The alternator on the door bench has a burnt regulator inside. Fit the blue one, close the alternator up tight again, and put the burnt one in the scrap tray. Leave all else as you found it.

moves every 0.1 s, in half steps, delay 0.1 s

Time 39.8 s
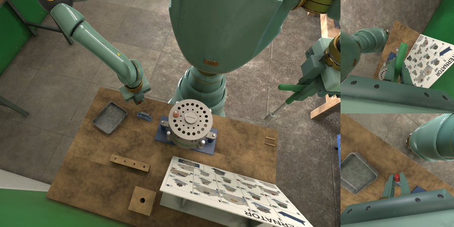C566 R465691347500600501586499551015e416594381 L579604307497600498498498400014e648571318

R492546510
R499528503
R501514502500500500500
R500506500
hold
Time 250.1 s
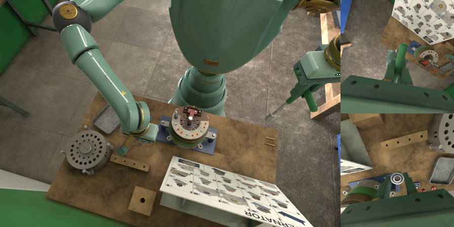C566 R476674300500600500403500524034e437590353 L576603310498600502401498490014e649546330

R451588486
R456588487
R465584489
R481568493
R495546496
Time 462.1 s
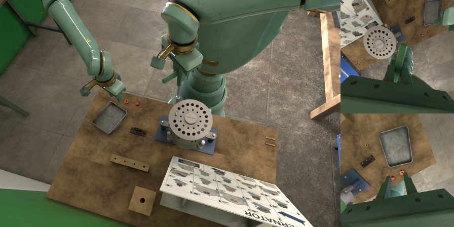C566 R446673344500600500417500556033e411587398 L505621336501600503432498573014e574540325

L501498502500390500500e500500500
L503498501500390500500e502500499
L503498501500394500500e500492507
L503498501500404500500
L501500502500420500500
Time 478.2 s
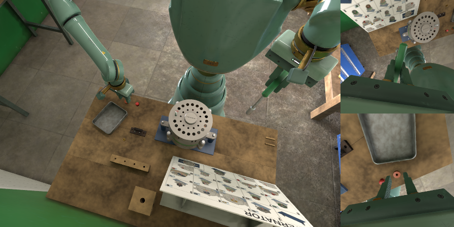C566 R449697355500600500412500548033e412596396 L564603317499600504423497564014e637539328

R500500500 L548500482502408499500e541524509
L543500482500418500500e537524510
L535498487499438498500e528516511
L522498493499460498500e516510506
L509498499500480500500e506506501
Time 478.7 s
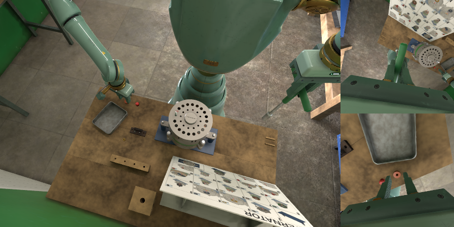C566 R449697355500600500412500548033e412596396 L575603310497600503400497493014e647543331

hold
hold
hold
R501514502 L500498500
R504526502
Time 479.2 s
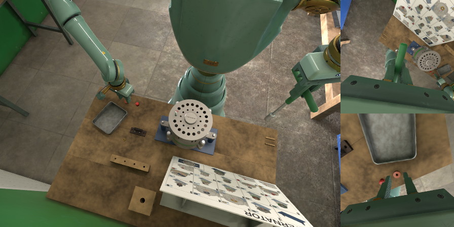C566 R449697355500600500412500548033e412596396 L576603309497600503401498484014e648544331

R504530502
R501522502
R500512500
hold
hold
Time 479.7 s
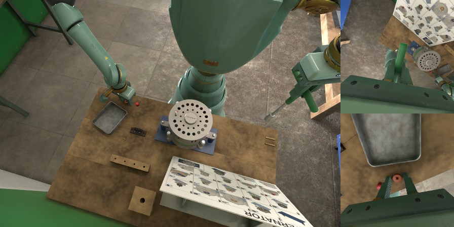C566 R449703355500600500412500548033e413600394 L576603309497600503401497484014e648544331

R501500502500500500480
hold
hold
hold
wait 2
R498488501500500500490
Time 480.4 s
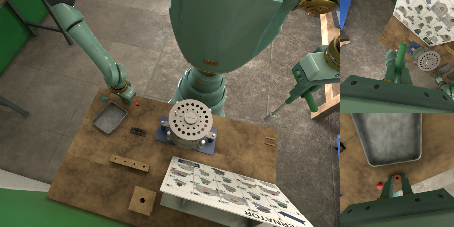C566 R449703355500600500412500548021e413600394 L576603309497600503401497484014e648544331

R502472499
R515450493
R531432482
R547426470e503472472
R560428460e511476450
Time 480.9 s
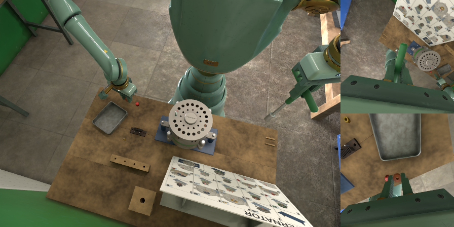C566 R453691353500600499412500548021e412596395 L576603309497600503401497484014e648544331

R567430453e517476437
R569430452
R567428453500500500500
R567428456
R567426455
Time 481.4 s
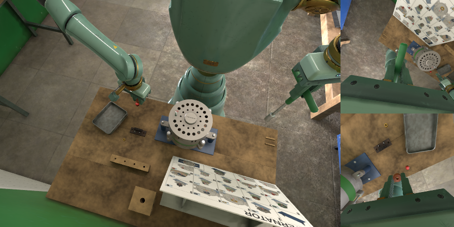C566 R471673340499600500412500548021e416589380 L576603309497600503401498484014e648544331

R568428454
R569428452
R567432453
R569436452
R570442453
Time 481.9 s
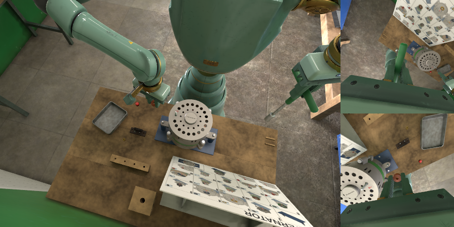C566 R488654328499600500412499548021e426581364 L576603309497600503401497484014e648544331

R570452453
R563466458
R548480467
R529490479
R514498491
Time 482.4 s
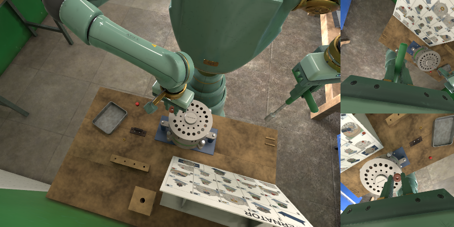C566 R504645318499600500412499548021e440575351 L576603309497600503401497484014e648544331

hold
hold
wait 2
R503504505
R506508510
R509514511
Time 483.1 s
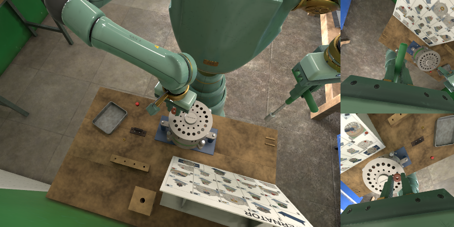C566 R505645317500600500412500548021e442576350 L576603309497600503401497484014e648544331

R507516507
R503514505498500501500
R501510502
hold
R501502502
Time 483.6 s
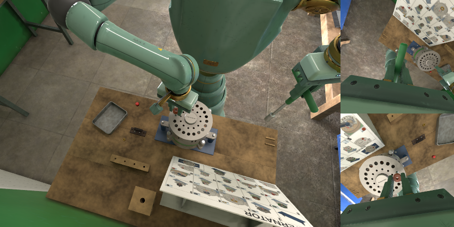C566 R506649319499600499412500548021e442578349 L576603309497600503401497484014e648544331

hold
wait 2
R498500501
R498504501
R501506502
R501508502
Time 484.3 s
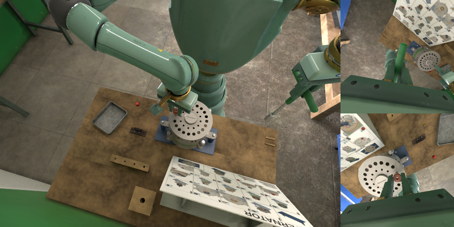C566 R506650319499600499412500548021e442578349 L576603309497600503401497484014e648544331

R500510500
R498510501
R499510503
R501508502
R500508500
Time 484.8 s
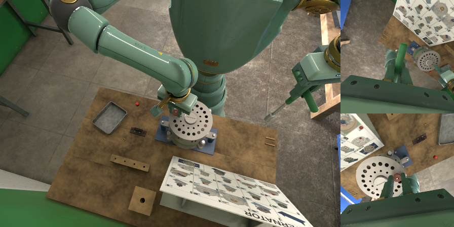C566 R506653319499600499412500548021e443580348 L576603309497600503401497484014e648544331

R500510500
R500510500
R500510500
R500508500
R500508500
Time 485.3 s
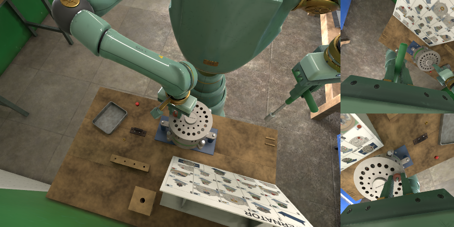C566 R506655319499600499412500548021e443581348 L576603309497600503401497484014e648544331

R498504501
R498502501
hold
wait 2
R498500501500500500514
R498500501500500500512
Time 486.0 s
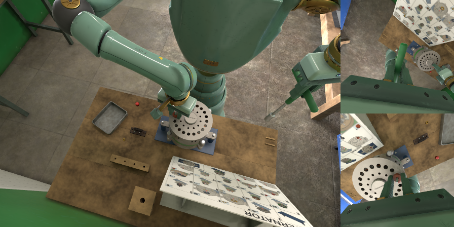C566 R506656319499600499412500548021e443582348 L576603309497600503401497484014e648544331

hold
hold
R501494502
R501486502
R501472502
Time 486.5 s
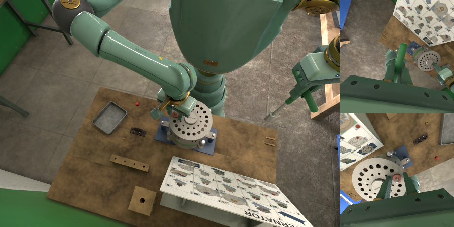C566 R506656319499600499412500548033e443582348 L576603309497600503401497484014e648544331

R501458502
R481458500500500500487
R448470493500498500500
R424498489
R415528485502498499500 L498498501499500498500
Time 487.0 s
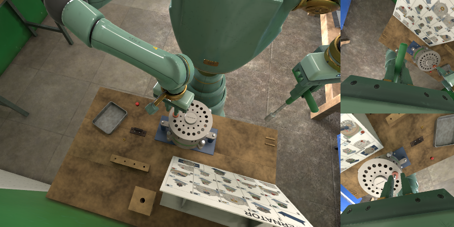C566 R501648318499600499412500548020e439576351 L576603309497600503401497484014e649544331

R419554485
R425568483500496500500
R432574486
R433580488499496503500
R431582489
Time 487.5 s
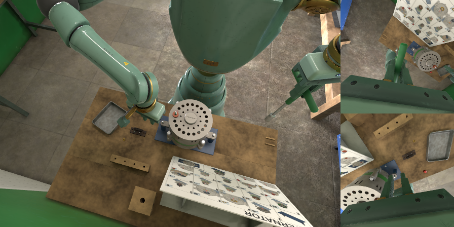C566 R481661314500600500411500545020e430583359 L576603309498600502401498484014e648544331

R430582490498496501500
R427582489
R429584488
R431584489500498500500
R437576490500496500500
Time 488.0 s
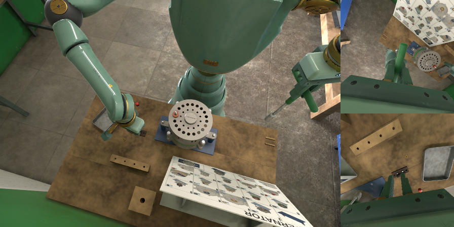C566 R463683311499600500410500543020e428594363 L576603309498600502401498484014e648544331

R450560492
R465540494
R483520496
R493506497
R500500500498500501500
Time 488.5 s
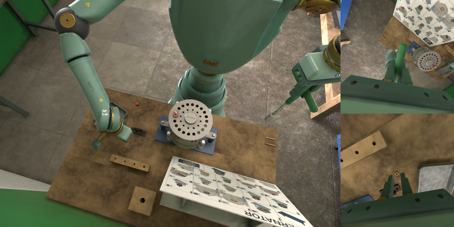C566 R451697309500600500409500542020e429603364 L576603309498600502401498484014e648544331

hold
hold
hold
R503512501500498500500
R504524500500496500500
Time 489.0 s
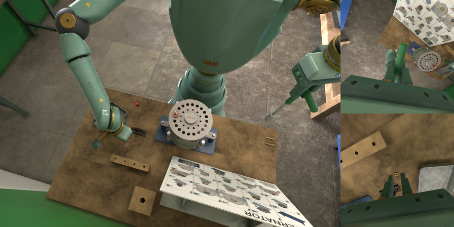C566 R451697309499600499409500542020e429603364 L576603309498600502401498484014e648544331

R504528500
R503522501
R501512502
hold
hold
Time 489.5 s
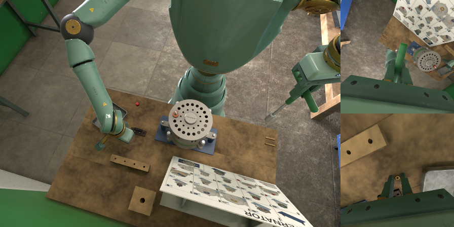C566 R452703309499600500408499540020e431606362 L576603309498600502401498484014e648544331

R500498500500500500480
hold
hold
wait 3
R500488500
R503474501500498500500
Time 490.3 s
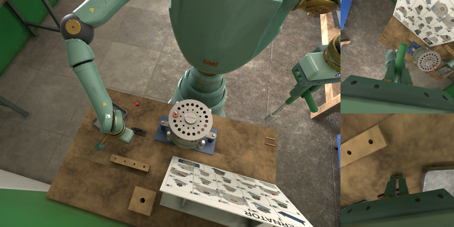C566 R452703309499600500408499540009e431606362 L576603309498600502401498484014e648544331

R511450502500494500500
R525432506500488500500
R544422510500480500500
R561424514502472499500
R568422514502468499500
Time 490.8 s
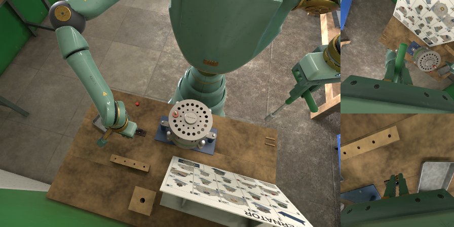C566 R458688310499600499404500530009e428598363 L576603309498600502401498484014e648544331

R570422513502466499500
R570422513502466499500
R571422512500466500500
R570424510500466500500
R567426509502468499500
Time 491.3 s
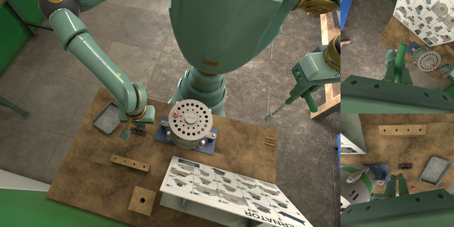C566 R476668313500600498400500500009e429585360 L576603309498600502401498484014e648544331

R567428509502468499500
R569430511501466502500
R571432512500466500500
R574438512502468499500
R576460511502470499500
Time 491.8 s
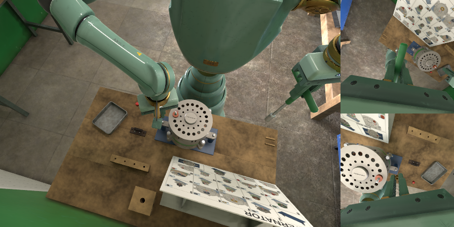C566 R494649315500600498405500470009e436574354 L576603309498600502401498484014e648544331

R570484510500474500500
R546500506500484500500
R521508503
hold
hold
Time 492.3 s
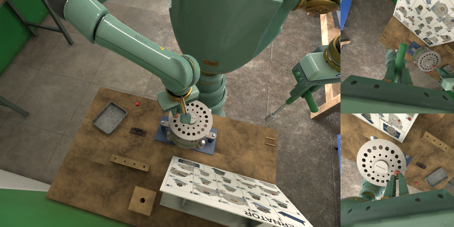C566 R506647317500600499410500456009e445571348 L576603309498600502401498484014e648544331

hold
hold
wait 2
R499502503
R500502504
R502504506
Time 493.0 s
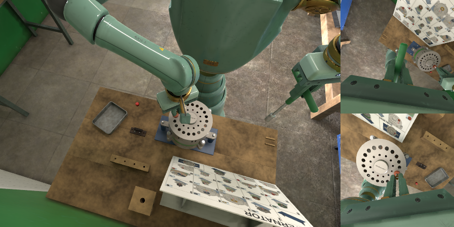C566 R506647317500600499410500456009e445571348 L576603309498600502401498484014e648544331

R500504507
R498506508
R499506510
R499508510
R500508507
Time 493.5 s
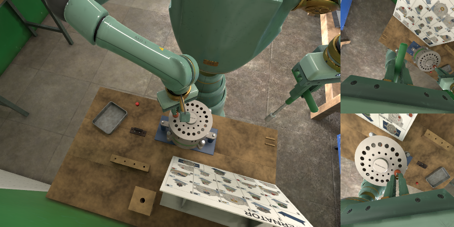C566 R506649319500600499410500456009e444572348 L576603309498600502401498484014e648544331

R499510503
R501510502
R501510502
R501510502
R500510500
